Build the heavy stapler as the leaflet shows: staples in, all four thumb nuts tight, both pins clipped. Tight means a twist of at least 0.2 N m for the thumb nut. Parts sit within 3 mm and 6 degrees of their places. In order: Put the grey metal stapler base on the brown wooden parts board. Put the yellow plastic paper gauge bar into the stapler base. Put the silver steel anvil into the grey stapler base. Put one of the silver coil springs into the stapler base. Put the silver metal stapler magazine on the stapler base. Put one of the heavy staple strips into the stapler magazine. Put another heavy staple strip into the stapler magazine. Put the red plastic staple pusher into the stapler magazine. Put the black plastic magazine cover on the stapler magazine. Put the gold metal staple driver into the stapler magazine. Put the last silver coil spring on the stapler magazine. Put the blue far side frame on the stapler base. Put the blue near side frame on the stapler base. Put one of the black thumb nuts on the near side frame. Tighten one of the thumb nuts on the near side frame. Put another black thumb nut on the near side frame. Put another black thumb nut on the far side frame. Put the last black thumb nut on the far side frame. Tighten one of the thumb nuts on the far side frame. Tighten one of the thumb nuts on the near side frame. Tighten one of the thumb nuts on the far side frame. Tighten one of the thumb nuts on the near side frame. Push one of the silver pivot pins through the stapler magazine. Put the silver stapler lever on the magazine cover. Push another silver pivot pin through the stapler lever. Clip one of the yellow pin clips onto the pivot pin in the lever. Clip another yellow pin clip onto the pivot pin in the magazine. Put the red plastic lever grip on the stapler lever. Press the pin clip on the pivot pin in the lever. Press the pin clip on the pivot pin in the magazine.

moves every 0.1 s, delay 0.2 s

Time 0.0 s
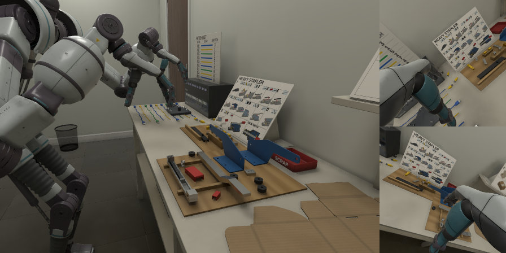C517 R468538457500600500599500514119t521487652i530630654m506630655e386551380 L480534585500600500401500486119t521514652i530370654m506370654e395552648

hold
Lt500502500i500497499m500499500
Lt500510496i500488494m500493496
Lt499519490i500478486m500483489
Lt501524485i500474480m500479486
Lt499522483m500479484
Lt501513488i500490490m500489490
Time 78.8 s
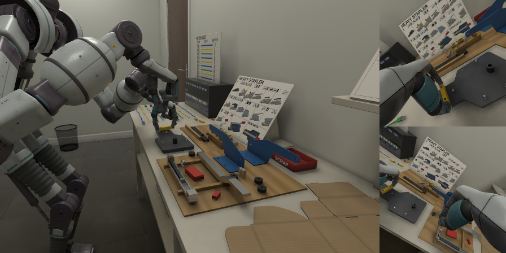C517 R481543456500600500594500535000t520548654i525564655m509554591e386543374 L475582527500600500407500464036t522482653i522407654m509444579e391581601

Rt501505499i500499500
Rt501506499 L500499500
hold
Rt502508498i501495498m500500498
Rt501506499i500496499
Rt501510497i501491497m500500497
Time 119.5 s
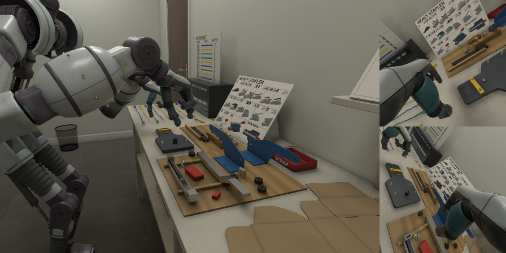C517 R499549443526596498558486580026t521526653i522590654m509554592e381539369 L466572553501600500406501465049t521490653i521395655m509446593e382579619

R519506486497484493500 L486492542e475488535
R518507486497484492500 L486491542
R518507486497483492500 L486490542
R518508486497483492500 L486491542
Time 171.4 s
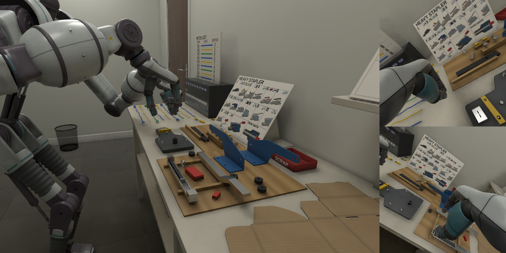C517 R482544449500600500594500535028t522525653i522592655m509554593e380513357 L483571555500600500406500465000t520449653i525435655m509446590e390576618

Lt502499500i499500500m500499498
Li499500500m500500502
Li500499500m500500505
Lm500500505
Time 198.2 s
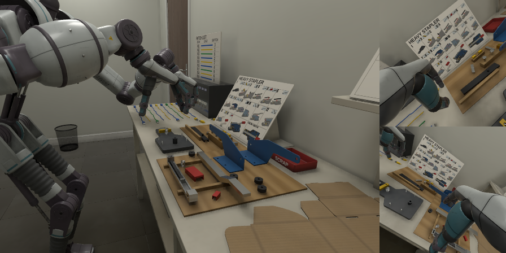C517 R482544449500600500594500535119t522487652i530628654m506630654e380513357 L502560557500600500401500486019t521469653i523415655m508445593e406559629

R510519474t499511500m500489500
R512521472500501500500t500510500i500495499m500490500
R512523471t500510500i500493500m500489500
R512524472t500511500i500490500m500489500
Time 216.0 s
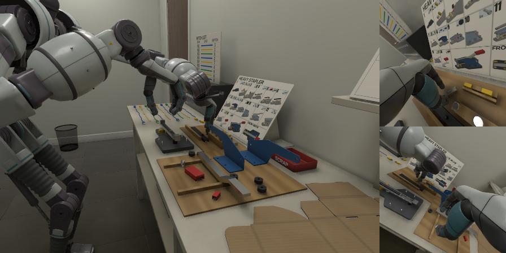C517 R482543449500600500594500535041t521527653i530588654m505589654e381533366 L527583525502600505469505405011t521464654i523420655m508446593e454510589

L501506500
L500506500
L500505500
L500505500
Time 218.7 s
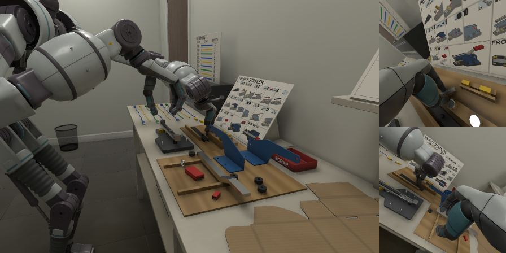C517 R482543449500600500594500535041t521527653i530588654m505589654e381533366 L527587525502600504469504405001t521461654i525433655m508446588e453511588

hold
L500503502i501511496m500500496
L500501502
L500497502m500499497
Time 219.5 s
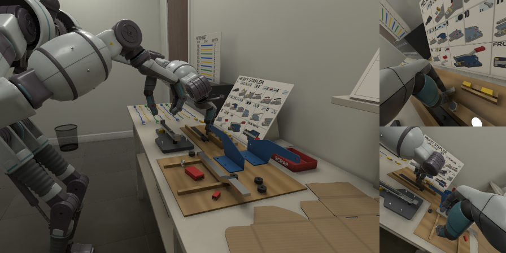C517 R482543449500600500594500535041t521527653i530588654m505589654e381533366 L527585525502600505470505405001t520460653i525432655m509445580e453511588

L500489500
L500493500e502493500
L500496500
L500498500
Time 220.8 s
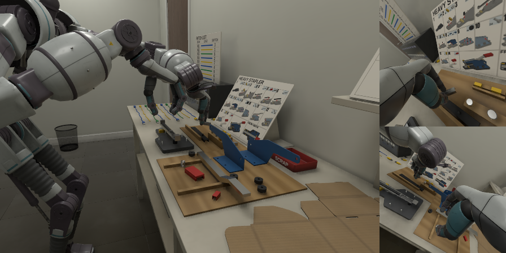C517 R482543449500600500594500535041t521527653i530588654m505589654e381533366 L518573526503600505468506405002t520460653i525432655m508444579e455499594

L465498503500517501500
L467498503500517500500e493490526
L467499503499518500500
L467500503499518500500
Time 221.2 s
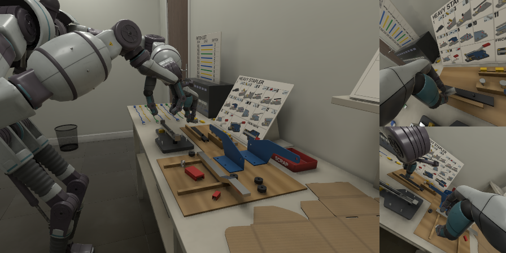C517 R482543449500600500594500535041t521527653i530588654m505589654e381533366 L504571527505600504448506415002t520460653i525432655m508444579e454490605

L466501503499517500500e492492524
L466500504500517500500
L466499503500517499500
L466499503500518499500e491492522
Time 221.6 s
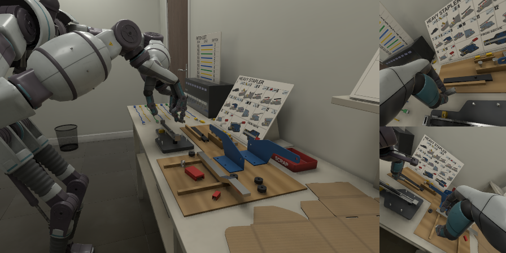C517 R482543449500600500594500535041t521527653i530588654m505589654e381533366 L490571529507600502429506430001t520460653i525432655m508444579e451486615

L467500503499517500500t504487497
L474502504499513500500
L482505503500509500500e494497511
L491507501500505500500
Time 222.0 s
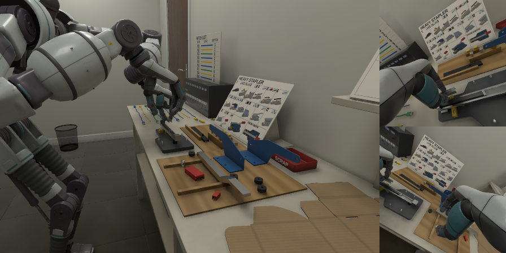C517 R482543449500600500594500535041t521527653i530588654m505589654e381533366 L477571530509600500414507449001t521460653i525432655m508444579e448483624

L498507500
L500508500
L501504500500500501500
hold
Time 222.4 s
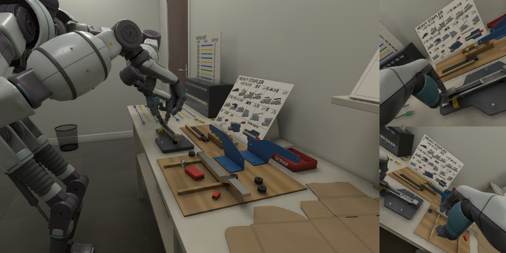C517 R482544449500600500594500535041t521527653i530588654m505589654e381533366 L473574531509600500411508455001t522460654i524432655m508444579e447483627

hold
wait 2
L499500499500501500500
hold
L498501499501501499500
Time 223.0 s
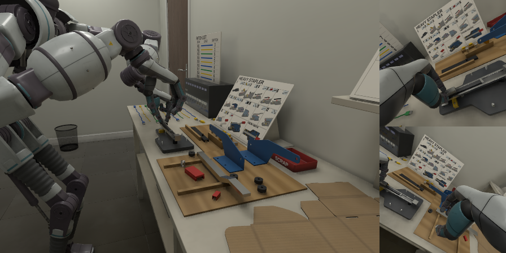C517 R482543449500600500594500535041t521527653i530588654m505589654e381533366 L473574531508600500411507455001t522460654i524432655m508444579e447484627

L499502500t501487497i502512496
L500503500
L501503500
L500504499
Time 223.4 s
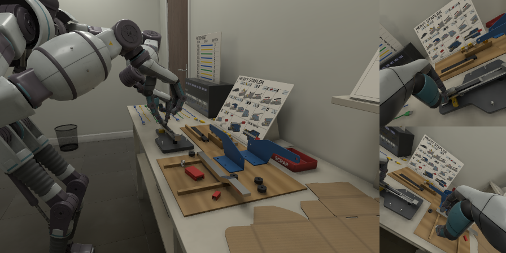C517 R482543449500600500594500535041t521527653i530588654m505589654e381533366 L473575531509600500411508456001t522460654i524432655m508444579e447484626

L499503500
hold
L499500501
hold
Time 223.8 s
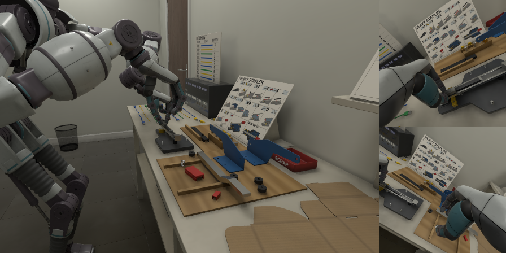C517 R482543449500600500594500535041t521527653i530588654m505589654e381533366 L473576530509600500411508456001t521459654i524432655m508444579e447485626

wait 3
Lt501494498i501506498
Lt501500500i500501500
Lt500501500i500499500
hold
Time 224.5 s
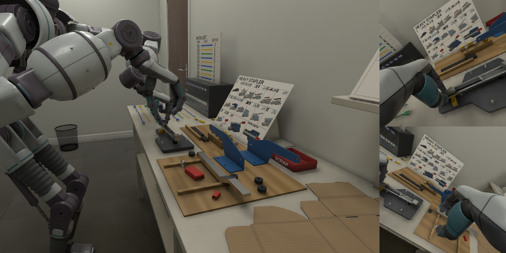C517 R482543449500600500594500535041t521527653i530588654m505589654e381533366 L473576531509600500411508456001t521460654i524431655m508444579e447485626

Lt500501500i500499500
Lt500501500
Lt500505499i499495499m500500501
Lt501507499i499489498m500499504
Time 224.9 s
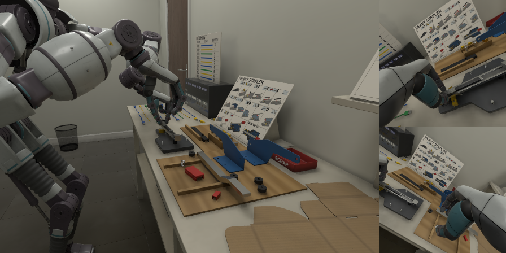C517 R482543449500600500594500535041t521527653i530588654m505589654e381533366 L473576531509600500411508456004t521461654i524430656m508444579e447485626

Li499489499m500500506
Lt500502500m500501506
Lt500499500m500504507
Lt500497500m500502506
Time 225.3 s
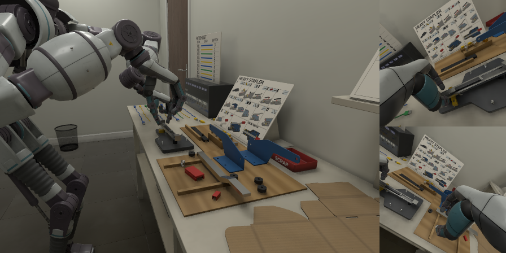C517 R482543449500600500594500535041t521527653i530588654m505589654e381533366 L473576531509600500411508456015t521467653i523421654m509444583e447485626

Lt500498500m500500506
Li500501500m500500503
Lm500499502
Lm500499501
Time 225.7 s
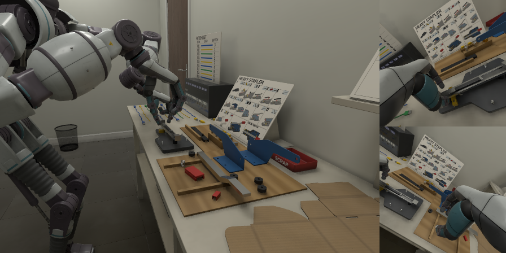C517 R482543449500600500594500535041t521527653i530588654m505589654e381533366 L473576531509600500411508456013t521466653i523418655m509447590e447485626

Lm500499501
R501500500
R504501502500498500500 L500497500
R508502505500495500500 L500494500e501493500
R515503509501490500500 L501488500
R521504513501486500500 L501484501
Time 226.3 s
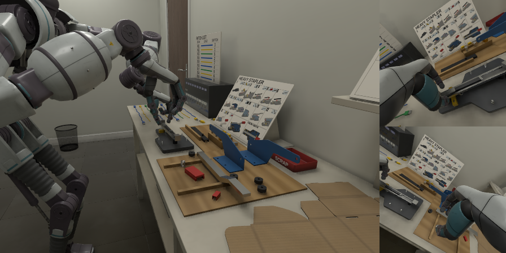C517 R482544449500600500593500536041t521527653i530588654m505589654e382533366 L472576531509600500411508456013t521466653i523419655m509446593e447485626

R526505515502483499500 L503481506500502501500
R527505516502482499500 L504482513500505501500
R526505517502482499500 L508484525500509501500e482477533
R526505517502482499500 L511487535500513502500
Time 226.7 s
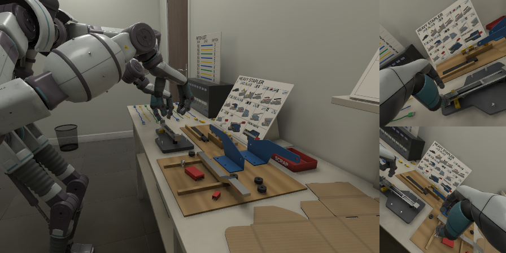C517 R490545454500600501585499552041t521527653i530588654m505589654e389534369 L473570531509600500410508457013t521466653i523419655m509446593e446480628

R526506517502482499500 L514491541500515503500e465478550
R527505517501482499500 L515491543500515502500
R527505516501483499500 L516492542500515502500e459482546
R527505516501483499500 L516491541500515502500
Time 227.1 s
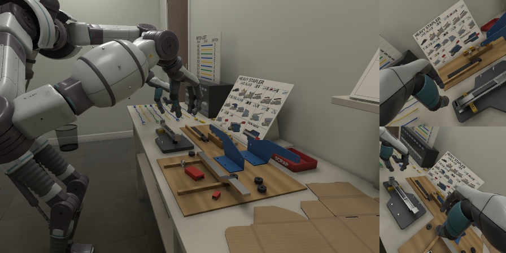C517 R501547461501600504569497572041t521527653i530588654m505589654e401538376 L477565544506600500404506472013t521466653i523419655m509446593e437472644

R527504516502482499500 L516491540500514502500
R527506516502482499500 L514493541500514503500e461488534
R528504516501482499500 L514493539500514502500
R527505517501482499500 L514492536499513502500e467489523
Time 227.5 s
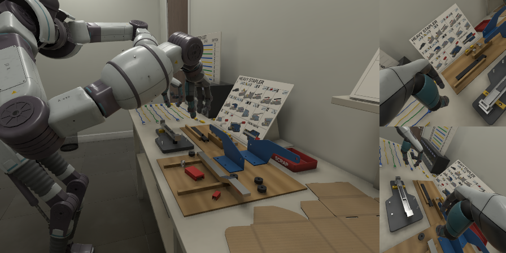C517 R512549467500600506549495587041t521527653i530588654m505589654e414540386 L483561560503600500400503492013t521466653i523419655m509446593e421465661

R528503517501483499500 L511492527499510501500
R527506517501483499500 L506496518500506501500
R527509517501482499500 L501502508
R528505517501482499500 L502499502
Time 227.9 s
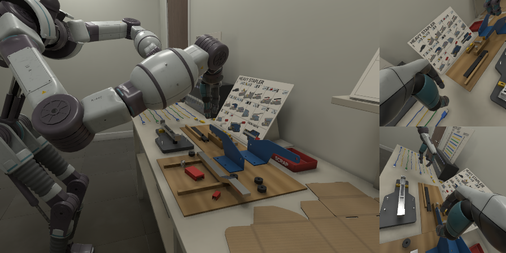C517 R523551474500600508525492597041t521527653i530588654m505589654e428540398 L489558574501600500400501510013t521466653i523419655m509446593e408460670

R527505517501483499500
R526505517501483499500
R525508516500483499500
R522512515500485499500
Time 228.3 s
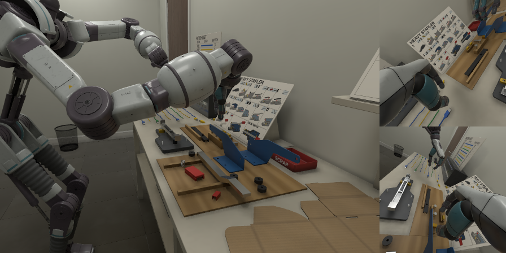C517 R534554481499599510500490599041t521527653i530588654m505589654e441537412 L489558576500600500401500512013t521466653i523419655m509446593e407461671

R515519512500491499500
R509525508
R505528505
R503529504
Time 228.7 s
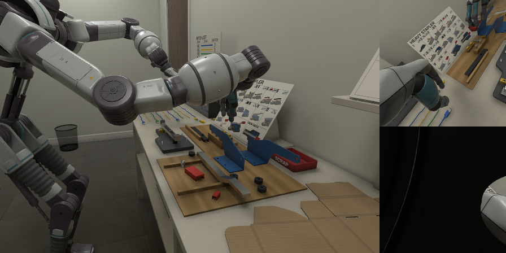C517 R543559487497599511479489597041t521527653i530588654m505589654e452531425 L489558576500600500401500512013t521466653i523419655m509446593e407461671

R502529503
R502529504
R501525502
R500520501
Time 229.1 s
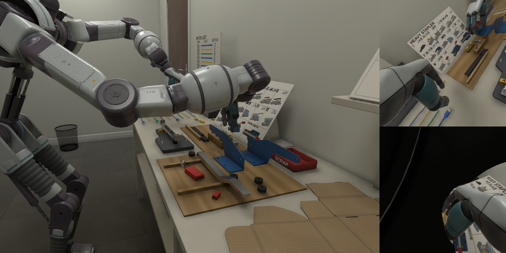C517 R545570489498599511479489597041t521527653i530588654m505589654e451535429 L489558576500600500401500512013t521466653i523419655m509446593e407461671

R500513500
R500508500
hold
hold
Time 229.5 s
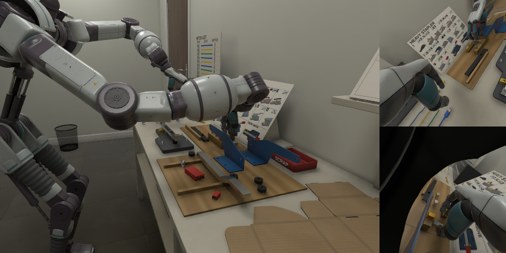C517 R545579489498599511479489597041t521527653i530588654m505589654e450537430 L489558576500600500401500512013t521466653i523419655m509446593e407461671

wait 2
Rt501499501i500502501m500499500
Rt500490502i498512502m501490495
Rt500476502i495526502m501474475
Rt500469500i493535498m502467451
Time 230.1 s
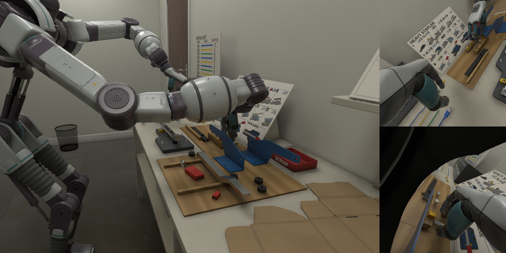C517 R545580489498599511479489597041t521527653i530589655m505588654e450537430 L489558576500600500401500512013t521466653i523419655m509446593e407461671

Rt501469497i494525497m503477451
Rt501479497i496516496
Rm501499485
Rt500496499
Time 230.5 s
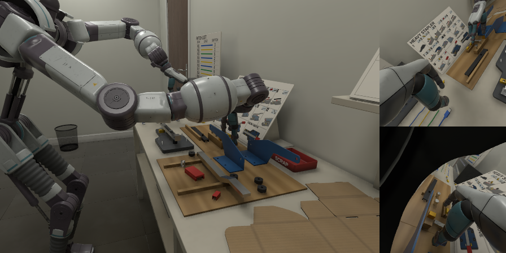C517 R545580489498599511479489597071t521497654i523623655m508555609e450537430 L489558576500600500401500512013t521466653i523419655m509446593e407461671

Rm500500495
hold
hold
hold
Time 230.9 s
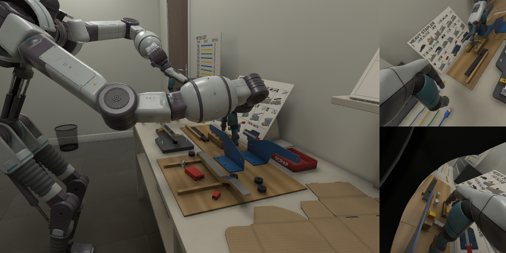C517 R545580489498599511479489597085t522486652i522629653m509554593e450537430 L489558576500600500401500512013t521466653i523419655m509446593e407461671

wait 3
Rt500507502i500491502
Rt500511502i500488502
Rt500513501i500486501
Rt500512500i500488500
Rt500510500i500489500
Rt499510500i499490500
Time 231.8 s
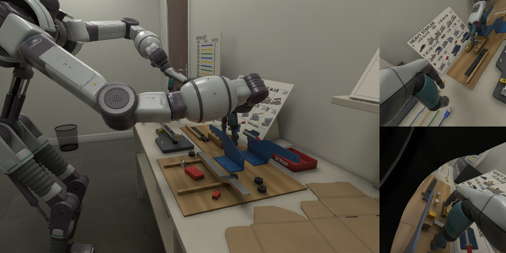C517 R545580489498599511479489597069t522496654i522617655m509554593e450537430 L489558576500600500401500512013t521466653i523419655m509446593e407461671

Rt500510500i500489500
Rt500511500i500489500
Rt500510500i500489500
Rt500510500i501489500
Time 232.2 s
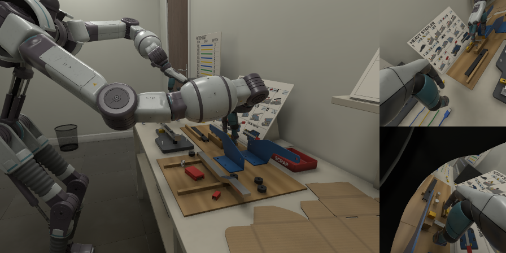C517 R545580489498599511479489597050t521509653i521604654m509554593e450537430 L489558576500600500401500512013t521466653i523419655m509446593e407461671

Rt500509500i501489500
Rt500509500i501489500
Rt500510500i501489501
Rt500510500i501496500
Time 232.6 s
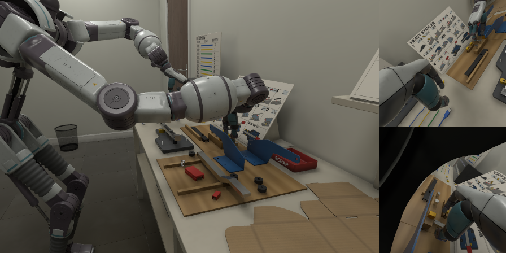C517 R545580489498599511479489597031t522521653i522590655m509554593e450537430 L489558576500600500401500512013t521466653i523419655m509446593e407461671

Rt500511500i501496500
Rt500503499i501494499
Rt501510497i502485496m500500497
Rt500501500i499500500m500501500
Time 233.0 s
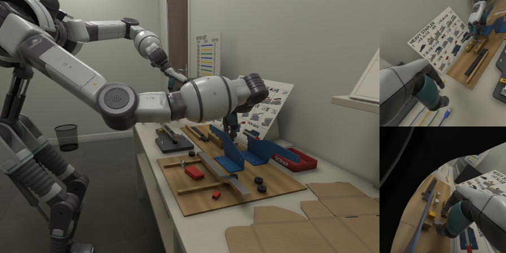C517 R545580489498599511479489597015t522532654i523581655m509554593e450537430 L489558576500600500401500512013t521466653i523419655m509446593e407461671

Rt500502500i500499500
Rt500508498i500496499m500500498
Rt499500501i499504501m500500501
hold
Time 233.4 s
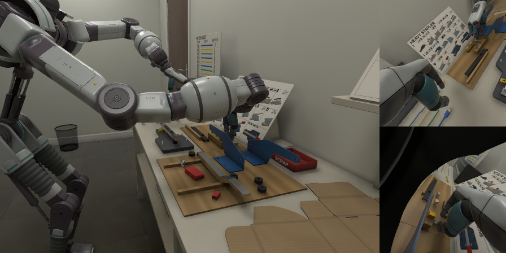C517 R545580489498599511479489597008t522537653i524576654m509555592e450537430 L489558576500600500401500512013t521466653i523419655m509446593e407461671

Ri499508502
R500501500t500498500
hold
R500501500
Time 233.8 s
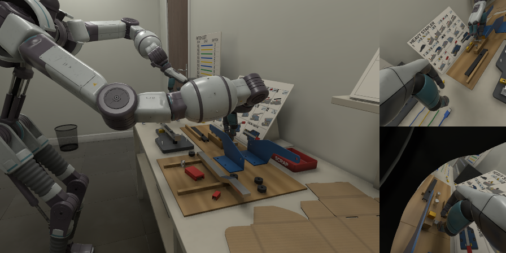C517 R545580489498599511479489597009t521537654i523579655m509555593e450537430 L489558576500600500401500512013t521466653i523419655m509446593e407461671

hold
R500501500
hold
R500501500
R500501501
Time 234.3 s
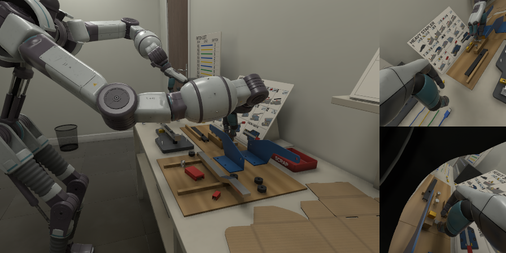C517 R545580489498599511479489597010t521537653i523579655m509555593e450538430 L489558576500600500401500512013t521466653i523419655m509446593e407461671

hold
R500501500
hold
R500501500
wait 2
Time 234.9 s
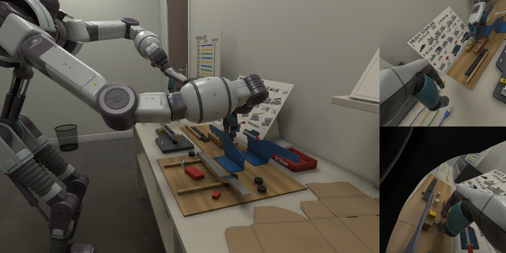C517 R545581489498599511479489597010t521537653i523579655m509555593e450538431 L489558576500600500401500512013t521466653i523419655m509446593e407461671

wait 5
R500501500499500500500
R500503500
R501505500498500500500
R501507501498500499500
R501507501498500499500
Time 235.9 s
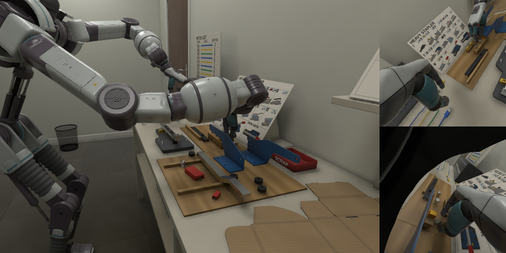C517 R545582489498600510479490597010t521537653i523579655m509555593e450538431 L489558576500600500401500512013t521466653i523419655m509446593e407461671

R500508500
R500507500
R499507500
R499506501
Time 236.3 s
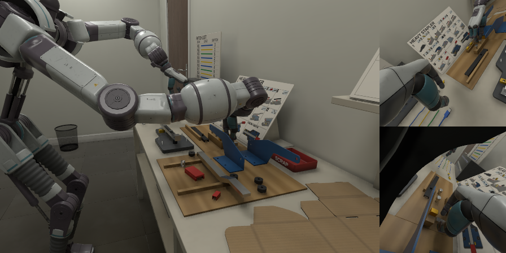C517 R546585489499600507479493598010t521537653i523579655m509555593e450538432 L489558576500600500401500512013t521466653i523419655m509446593e407461671

R500506500
R500504500
R500503500
R500501500
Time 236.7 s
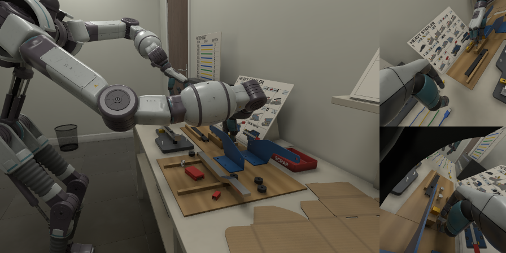C517 R545587489499600507479493598010t521537653i523579655m509555593e450539432 L489558576500600500401500512013t521466653i523419655m509446593e407461671

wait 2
Rt500503500i500496500
Rt500505500i500495500
Ri500494500
Rt500504500i501494500
Rt500504500i501494500
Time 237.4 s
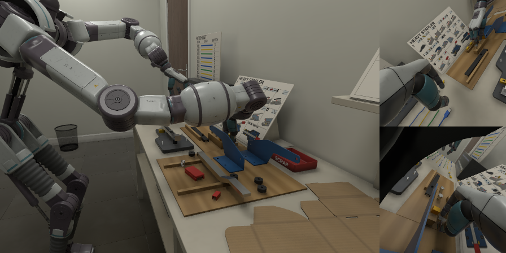C517 R545587489499600507479493598007t521538653i524576655m509555593e450539432 L489558576500600500401500512013t521466653i523419655m509446593e407461671

Rt500504500i501494500
Rt500502499i500497499
Rt501505498i501494497m500500498
Rt501509497i501491496m500499496
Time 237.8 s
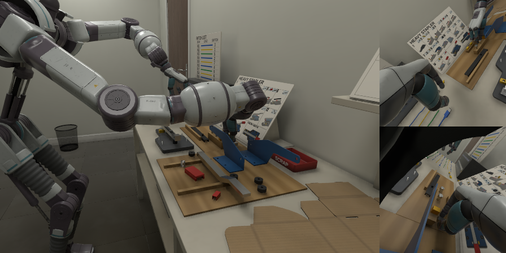C517 R545587489499600507479493598002t521541654i524571656m509555593e450539432 L489558576500600500401500512013t521466653i523419655m509446593e407461671

Rt501510497
Rm500500496
Rm500500496
Rm500500496
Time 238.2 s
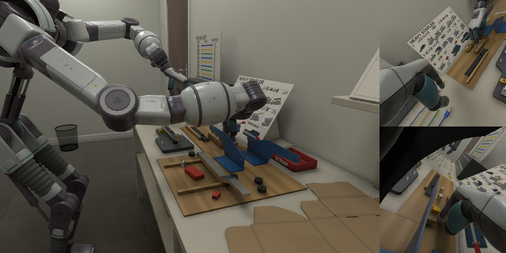C517 R545587489499600507479493598000t521541653i524570654m509554590e450539432 L489558576500600500401500512013t521466653i523419655m509446593e407461671

R500498501m500500496
R501496501
R501493500m500500496
R500492500
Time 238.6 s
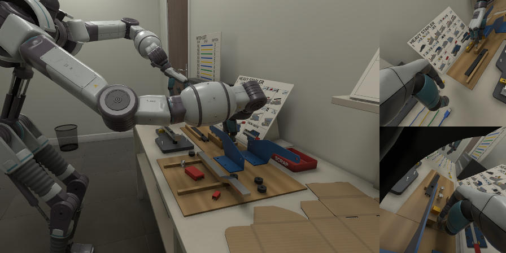C517 R545587490499600507479493598000t521542653i524570655m509554585e450539432 L489558576500600500401500512013t521466653i523419655m509446593e407461671

R500491500t502509498m500500496
R500490499
R500489499
R500486499m500502499
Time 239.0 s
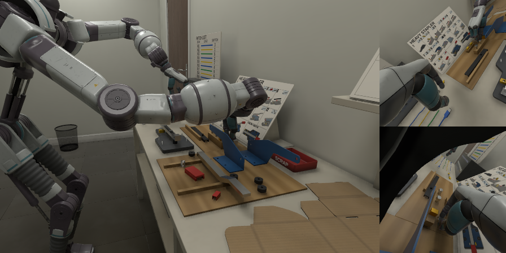C517 R546584490499600507479493598000t521542653i524570655m509554581e450538432 L489558576500600500401500512013t521466653i523419655m509446593e407461671

R500482500
R500480499e503491495
R500482499
R501487499
